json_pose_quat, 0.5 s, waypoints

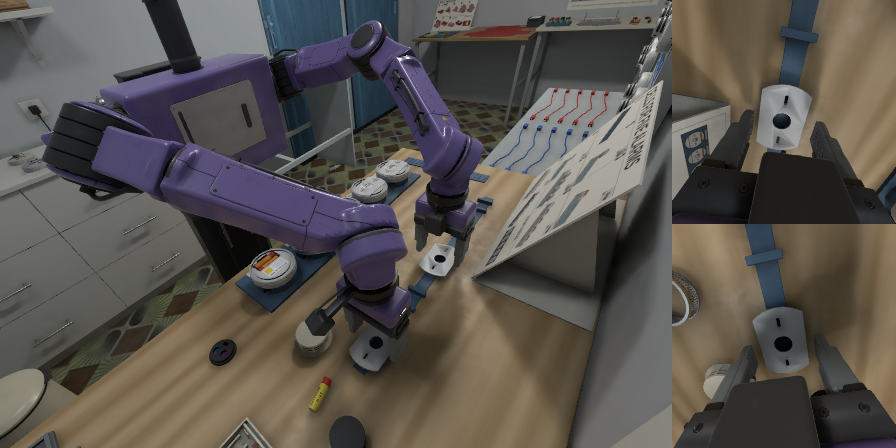R 630 -119 38, 0 0 -100, 100 1 0, 69. L 623 112 38, 0 0 -100, -100 -2 0, 69. Base. Camera 800 -319 485, -58 53 -62, 74 66 -13
{"right": {"position": [0.630, -0.119, 0.038], "rotation": [0.001, -0.702, -0.712, 0.000], "gripper": 0.069}, "left": {"position": [0.623, 0.112, 0.038], "rotation": [0.000, -0.713, 0.701, -0.002], "gripper": 0.069}, "base": [0.000, 0.000, 0.000]}

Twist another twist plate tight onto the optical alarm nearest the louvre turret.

{"right": {"position": [0.630, -0.117, 0.030], "gripper": 0.068}, "left": {"position": [0.625, 0.112, 0.032], "gripper": 0.068}}
